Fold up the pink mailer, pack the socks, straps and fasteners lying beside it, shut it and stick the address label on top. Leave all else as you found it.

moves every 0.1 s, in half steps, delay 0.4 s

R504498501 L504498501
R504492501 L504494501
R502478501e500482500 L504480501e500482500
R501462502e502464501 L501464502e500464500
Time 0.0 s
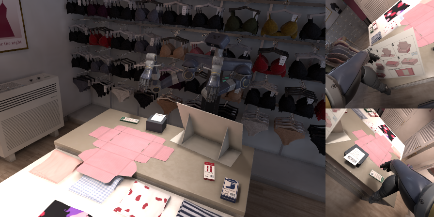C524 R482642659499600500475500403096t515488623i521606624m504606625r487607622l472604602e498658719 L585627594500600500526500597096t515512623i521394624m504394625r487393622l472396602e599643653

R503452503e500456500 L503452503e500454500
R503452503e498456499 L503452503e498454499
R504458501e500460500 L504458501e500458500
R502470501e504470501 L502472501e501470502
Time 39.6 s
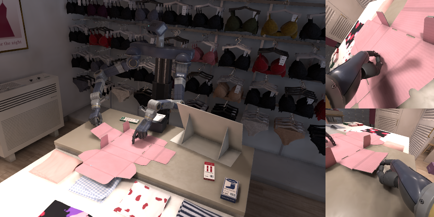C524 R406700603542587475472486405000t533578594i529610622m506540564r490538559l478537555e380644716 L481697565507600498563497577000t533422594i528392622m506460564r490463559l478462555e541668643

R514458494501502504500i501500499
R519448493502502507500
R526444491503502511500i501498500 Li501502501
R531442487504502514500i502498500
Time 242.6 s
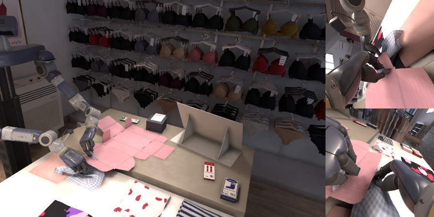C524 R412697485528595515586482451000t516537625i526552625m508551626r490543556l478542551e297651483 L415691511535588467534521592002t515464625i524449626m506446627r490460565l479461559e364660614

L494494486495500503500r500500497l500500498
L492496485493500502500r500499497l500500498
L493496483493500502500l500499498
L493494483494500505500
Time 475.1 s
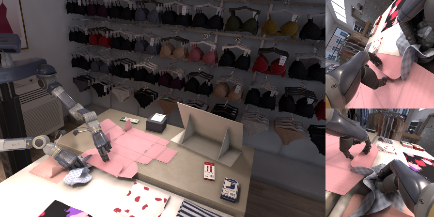C524 R404702495542587526581478445000t521535623i526550626m504534617r490543556l478542551e287671475 L434695511535593493460521589046t516481623i524420625m506419625r490460565l479461559e368673602

R509492497e510484495
R505494497
hold
R501500498
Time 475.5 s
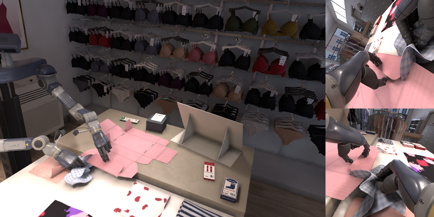C524 R406701495543585529580478444000t519536623i526550626m504533617r490543556l478542551e287671475 L434695511535593493460521589046t516481623i523420625m506420625r490460565l479461559e368673602

hold
R501498498
R496490501 L503520505
R493480502 L503524505
R493476504
R494474506
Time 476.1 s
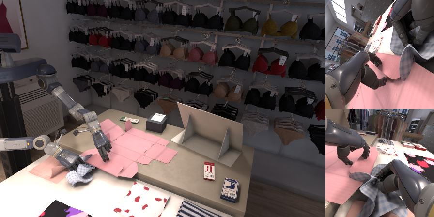C524 R408700494543585529580478444000t517537623i526549625m505534618r490543556l478542551e289669475 L435695511535593493460521589046t516481623i523420625m506420625r490460565l479461559e368673602

R493472508
R495470509
R499470510 L502524507
R503472511
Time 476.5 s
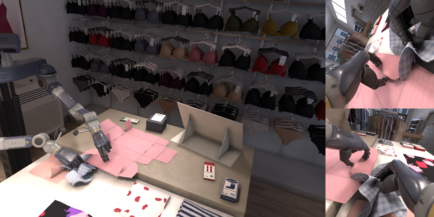C524 R406697495543585529580478444000t516537622i526549625m505534618r490543556l478542551e288668474 L434695511535593493460522589047t515481623i523420625m506420625r490460565l479461558e368673602

R501470511
R498470512
R499472510
R502466509e506484494
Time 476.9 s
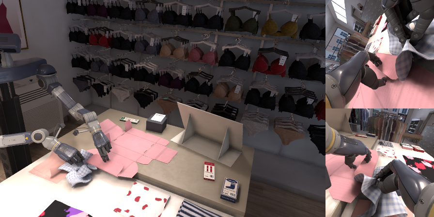C524 R406692497543585529580479444000t516538622i526549625m505534618r490543556l478542551e289667474 L435695511535593493460521589046t515481623i523419625m506420625r490460565l479461559e368673602

R502468509e506482494
R502472507e506486495
R500472506e503490497
R500470506e503490497
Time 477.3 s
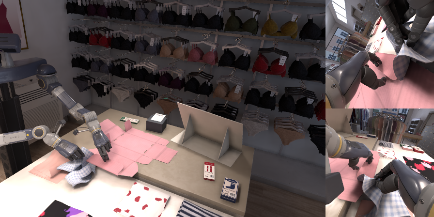C524 R406688499543586529580479444000t516538622i526549625m505534618r490543556l478542551e290666474 L435694511535593493460522589046t515480623i523419625m506420625r490460565l479461558e368673602

R503472505e503490497
R503476505e505490497
R501478502e503492497
R499478502e501492496
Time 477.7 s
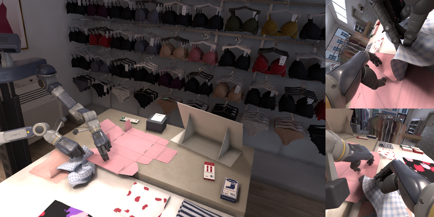C524 R406685501543586529580479444000t515538622i526549625m505534618r490543556l478542551e291664473 L434693511535593493460522589046t514480623i523420625m506420625r490460565l479461558e369672602

R498500501e501496498 Lt502504501
R499502502e501496498
R500500500i495489494m500501499
R500496500i495491495m500503500
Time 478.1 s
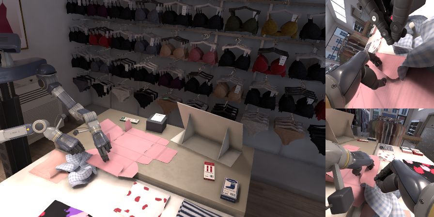C524 R406680501544585529580478444000t516542621i524546624m505535618r490543556l478542551e292662473 L434695511535594494460521589048t513482623i523420625m506420625r490460565l479461559e368673602

hold
hold
Rt502515493i495491495
hold
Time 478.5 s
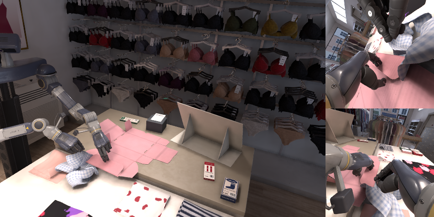C524 R406679501544585529580478444000t516542621i524546624m505535618r490543556l478542551e292661472 L434695511535593493460521589048t513482623i523420625m506420625r490460565l479461559e368673602

hold
hold
hold
R501502502
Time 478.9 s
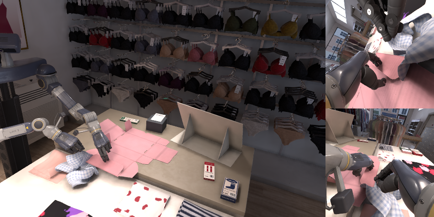C524 R406678501544585529580478444000t516543621i524547624m505537618r490543556l478542551e292660472 L434695511535593493460521589048t513482623i523420625m506420625r490460565l479461559e368673602

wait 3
R483496501t501512494i496490495m500502501l500500501 L501518502511504503500
R463490504t500504499i498498498m501509504r500498503l500500503 L501514498522508504500t502502501l500500501
R454490507499500498500t499487504i501512501m501521507r500498505l501498506 L501506496526512504500t502498501i500503500m500502500
R454494513495500494500t499490504i501509500r500498509l501498507 L499498498527516502500t501494500i500504500m500504499r500500497l500500498
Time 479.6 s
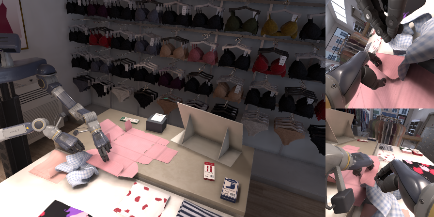C524 R406679502543585529580478444000t516544620i524548625m505538618r490543556l478542551e292661472 L434695511535593493460521589048t513482623i523420625m506420625r490460565l479461559e368673602

R459508531488500490500t499483504i500512501m501520506e470528503 L500498500521522498500
R464520550482500484500t499494502i499505501m501508502l500499503e474542515 L501500504515528492500t499504500i501502500m500500501r500500501l500500501
R467526559479500481500t500495500i499505500m500505500 L502500509511530491500m500499501l500500502
R469528560479500481500t499500500i500501500m500501500 L503500509509532490500i502502500
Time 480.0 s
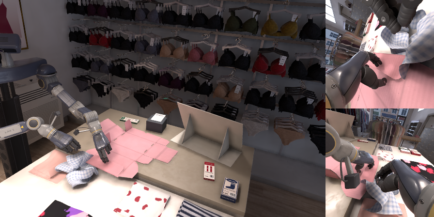C524 R398677502545585528580477444000t517541622i524555625m506549622r490541560l478540555e287663471 L435695511533594505466506594046t515482624i523420625m506421625r490460565l479461559e370667597

R470530558479500481500t500501500 L504502507503532489500
R473530555479500481500t500501500m500501500 L506506508497530489500t500500501m500501500
R482530547482500482500t501505499i500497499m500498499 L504508507495532490500t501495500i500502500m500503500
R493532536487498488500t500502500i500497500m500497500 L505508506494532492500t501491499i499503500m500504499r500500497l500500497
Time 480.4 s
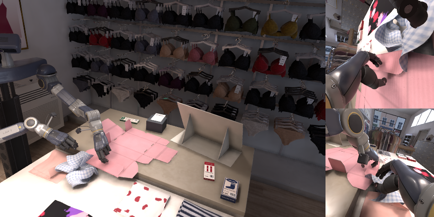C524 R391682512555582517576460448018t515530624i523563626m506563625r490540566l478539559e281672474 L436694511539592508486497599047t515483624i523420625m506422625r490460565l479461559e372662595

R506536521492498493500t500503499i500497499m500499500e496520522 L507508504494530492500t501491499i500505500m500504499l501500497
R516536509t500501500i500498500m500498500e504510514 L507508504494526494500t500503500i501503500m500499500r500500501l500500501
R519534508t500502500m500499500e508510515 L504512507488516498500i501503500l500500502
R518534510t500506498i499497499m500497499r500500498l501500498e510510516 L502516509483506501500
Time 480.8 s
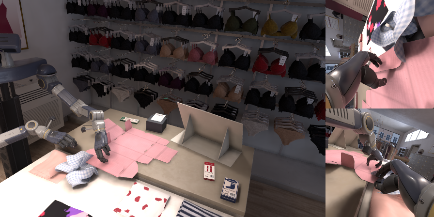C524 R387688522566575507569443455014t515533624i524562625m506562625r490540566l478539559e275686484 L437694511547588495510501600044t515481624i523421625m506424625r490460566l479461559e372664598

R515534511t500501500i500499500m500499500r500500501l501500500 L502518509487500502500l500500501
R514530508t500505499i500497499m500497499r500500499l500500499 L500518506493500504500t500502500
R512528502t500498501i500501500m500501500r500500501l500500501 L501518504497500503500t500503501
R511522497t500504499i499498499m500498499r500500499l500500499 Li501503500
